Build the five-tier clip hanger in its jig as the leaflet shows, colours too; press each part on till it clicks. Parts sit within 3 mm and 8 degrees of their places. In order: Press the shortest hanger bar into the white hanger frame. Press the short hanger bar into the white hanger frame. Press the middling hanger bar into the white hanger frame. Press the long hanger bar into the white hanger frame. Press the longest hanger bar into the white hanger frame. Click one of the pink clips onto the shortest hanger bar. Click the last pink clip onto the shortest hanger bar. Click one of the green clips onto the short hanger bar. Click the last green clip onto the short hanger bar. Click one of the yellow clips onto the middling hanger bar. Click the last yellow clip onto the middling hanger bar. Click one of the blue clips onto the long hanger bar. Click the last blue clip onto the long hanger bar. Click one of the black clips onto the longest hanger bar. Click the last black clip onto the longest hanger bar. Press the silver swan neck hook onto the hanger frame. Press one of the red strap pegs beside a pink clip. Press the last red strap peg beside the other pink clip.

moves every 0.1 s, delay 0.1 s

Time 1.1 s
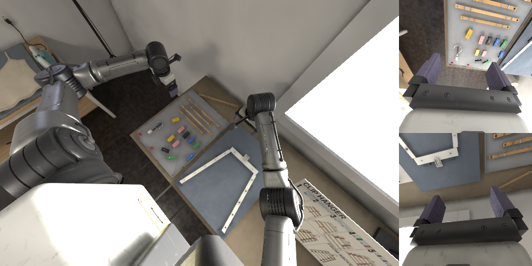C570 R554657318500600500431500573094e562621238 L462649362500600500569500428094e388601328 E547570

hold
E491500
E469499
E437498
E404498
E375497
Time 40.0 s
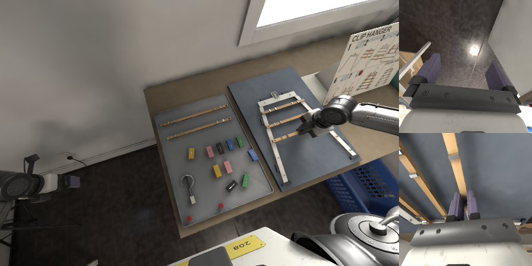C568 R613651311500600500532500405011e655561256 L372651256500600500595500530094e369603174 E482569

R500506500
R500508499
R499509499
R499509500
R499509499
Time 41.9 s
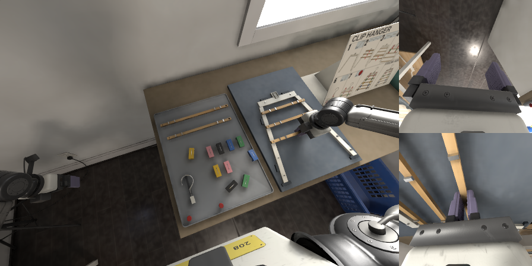C568 R613654311501600500532500405011e655563257 L372651256500600500595500530094e369603174 E482569

R499501500500500501515
R499502500
hold
hold
hold
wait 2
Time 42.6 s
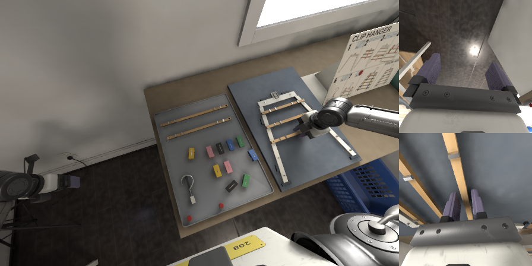C568 R613654311500600500532500405026e655563257 L372651256500600500595500530094e370603174 E482569

hold
R500497500 L500497500
R500491500e500493499 L500491500e500491500
R500484500e500485499 L500484500e500483500
R500478501e500479500 L500478500e500478500
R500474500e500477499 L500474500e499477500
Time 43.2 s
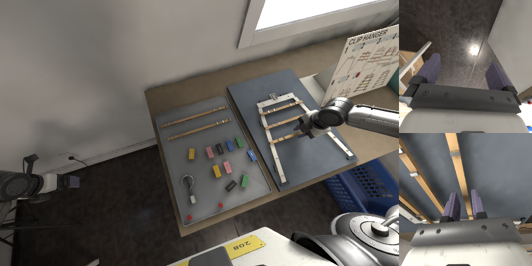C569 R611646311500600500532500405026e653557256 L370643255500600500595500530094e367596173 E482569

R500474500e500476499 L500474500e499476500
R500477500e500478500 L500477500e500477500
R500478500e500478500 L500478501e500478500
R500477500e500478500 L500477500e500478500
R500478499e500478500 L500478500e500478500
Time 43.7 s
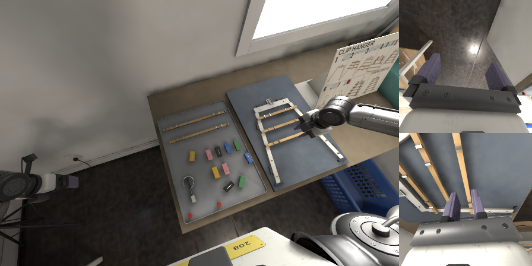C569 R612651306500600500532500405026e654563251 L370648251500600500595500531094e368602169 E482569

R500478500e500478500 L500478500e500478500
R500479500e500478501 L500479500e500479500
R500479500e500479501 L500479500e500479500
R500479500e500479500 L500479500e500479500
R500479500e500479500 L500479500e500479500
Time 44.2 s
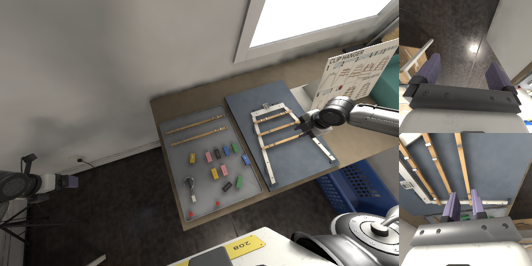C569 R613649308500600500533500406026e656560254 L372645251500600500595500531094e370600169 E482569

R500480500e500480500 L500480500e500479500
R500479500e500480500 L500480500e500479500
R500482500e500481501 L500482500e501480500
R500488500e499484503 L500487500e502484500
hold
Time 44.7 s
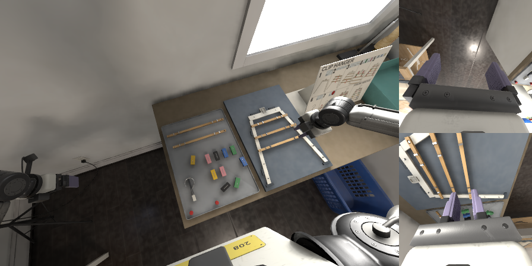C569 R611651313500600500534500406026e654561259 L371648253500600500595500532094e370600172 E482569

R500499500
hold
hold
hold
R492501500
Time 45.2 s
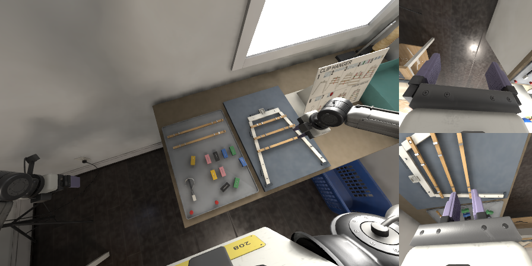C570 R612654308500600500533500406026e655563255 L372650250500600500595500532094e371602168 E482569

R481504501
R463510502
R449514504
R439516504
R436516504
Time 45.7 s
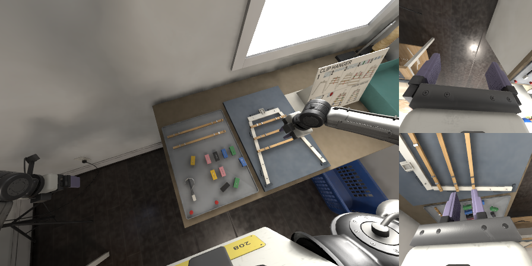C570 R592659310500600500533500406026e651578264 L372650250500600500595500532094e371602168 E482569

R435517504500500499500
R435517504
R435516504
R436517504
R435517504
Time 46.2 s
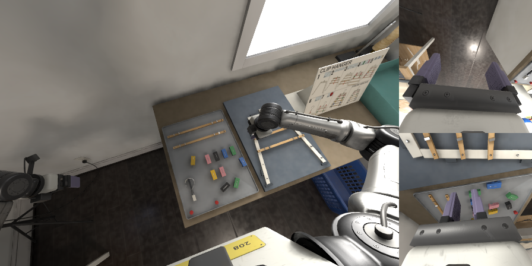C570 R555669312501600500533500406026e632605279 L372650250500600500595500532094e371602168 E482569

R435517504e448536526
R435516504
R436517504
R436518504
R437520503
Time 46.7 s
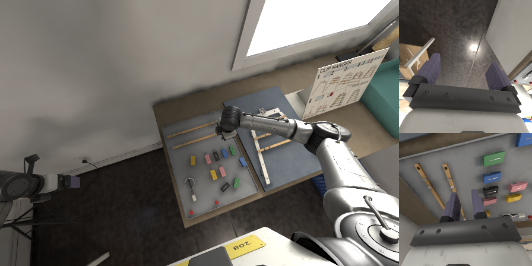C570 R525677313501600500533500406026e602622290 L372650250500600500595500532094e371602168 E482569

R442522503
R450525503
R465525502
R480523502
R493517501
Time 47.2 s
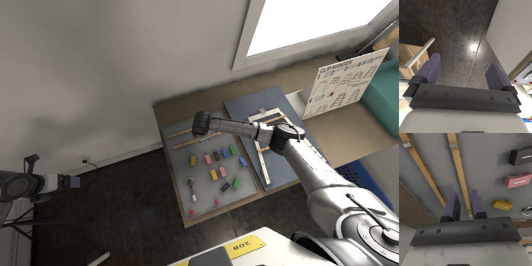C570 R502689315501600500533499406026e579630292 L372650250500600500595500532094e371602168 E482569

R499511501
R501506500
R501504500
hold
hold
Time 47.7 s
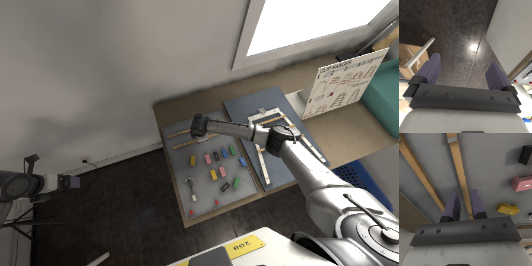C570 R502692315501600500533500406026e578631291 L372650250500600500595500532094e371602168 E482569

hold
R500505500
R500510500
R500514499
R500513500500500500487
R500510500
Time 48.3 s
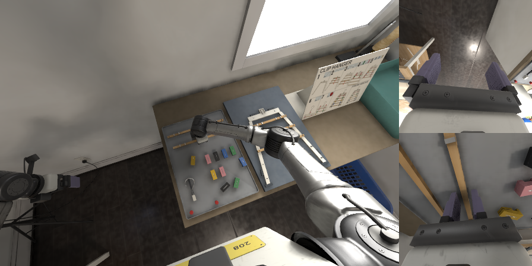C570 R502698315500600500533500406026e577632290 L372650250500600500595500532094e371602168 E482569

R500505501
R500502500
hold
R500500500500500500487
R500500500
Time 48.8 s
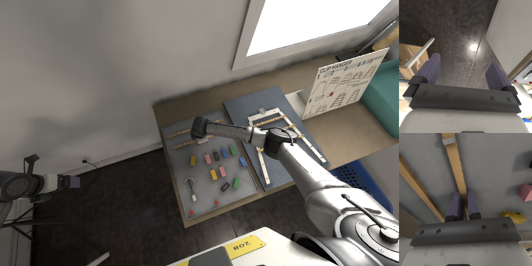C570 R502699315501600500533500406011e577633289 L372650250500600500595500532094e371602168 E482569

hold
hold
R500492500
R501484500
R505477500
R512476498
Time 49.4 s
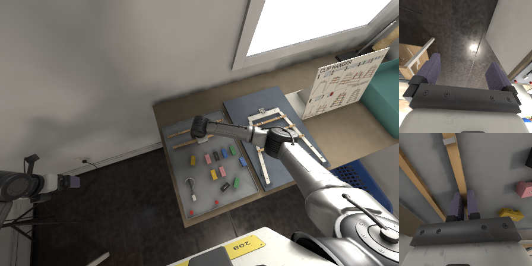C570 R502694315500600500533500406011e579631290 L372650250500600500595500532094e371602168 E482569

R525480495
R538486492500500500500
R550493490
R558498488
R563501487
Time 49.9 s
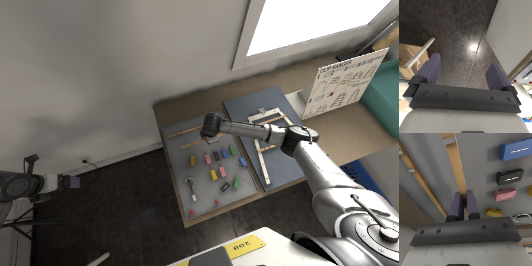C570 R523687311500600501533501406011e600626287 L372650250500600500595500532094e371602168 E482569

R563501487
R563500488e554474482
R562500488
R563500487
R563500487
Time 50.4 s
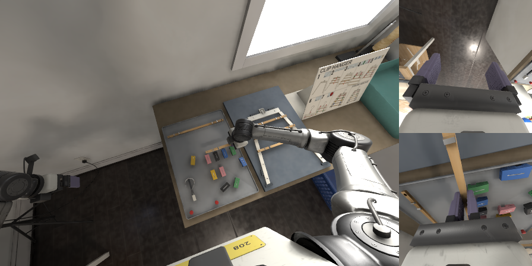C570 R553687305500600500533500406011e628613277 L372650250500600500595500532094e371602168 E482569

R563500487
R562500488
R563500488
R562500487
R563500487
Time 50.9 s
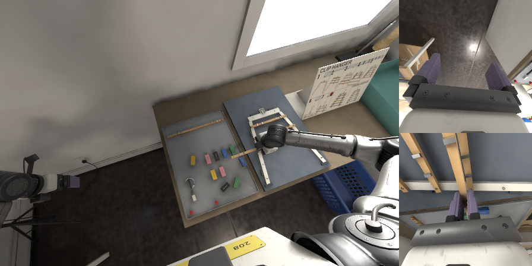C570 R586687298500600500533500406011e647593265 L372650250500600500595500532094e371602168 E482569

R561500488
R556500489
R549501490
R536503493
R524505495
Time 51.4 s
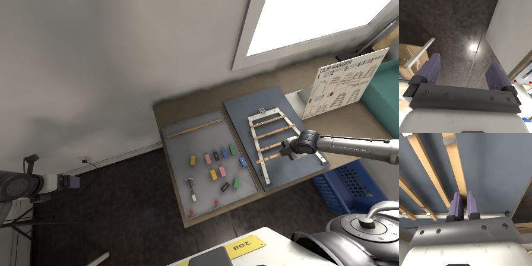C570 R616687293500600500533500406011e653577258 L372650250500600500595500532094e371602168 E482569

R512506498
R504506499
R500505500
R500503500
hold
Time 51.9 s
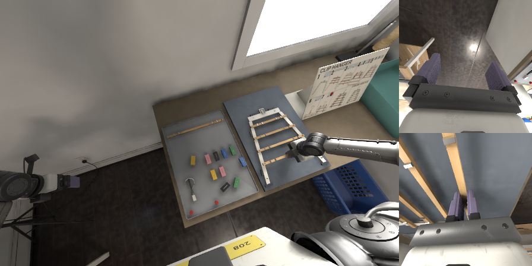C570 R619690292500600500533500406011e653577258 L372650250500600500595500532094e371602168 E482569

R500501500
hold
hold
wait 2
R499501500
R499503500
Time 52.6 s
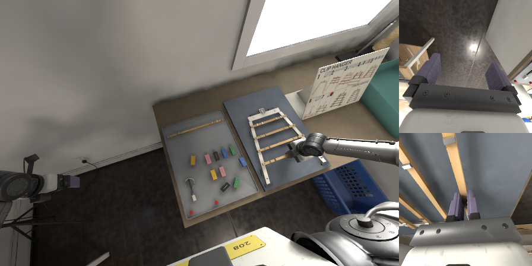C570 R619690292500600500533500406011e653578258 L372650250500600500595500532094e371602168 E482569

R499505500
R500507500
R500507500
R500508500
R500507500
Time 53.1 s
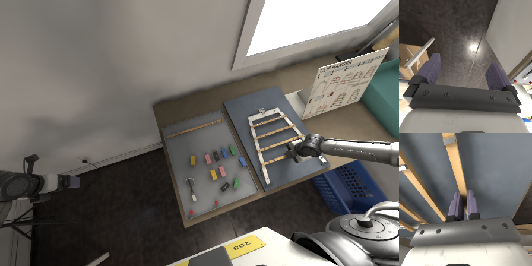C570 R619693292500600500533500406011e653580259 L372650250500600500595500532094e371602168 E482569

R500510500
R500512500
R500512500
L499499500
hold
